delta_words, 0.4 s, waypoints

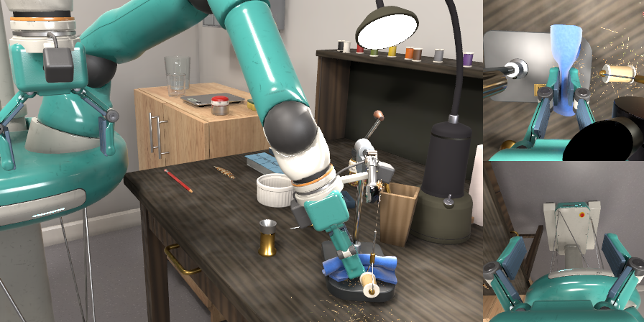R -209 168 500, 0 100 0, -87 0 -50, 96. L 171 361 596, 44 90 -4, -9 0 -100, 9. Camera 401, 0 32 95, 100 -1 0

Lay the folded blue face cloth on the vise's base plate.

L right 1 tipaway 0 open 15
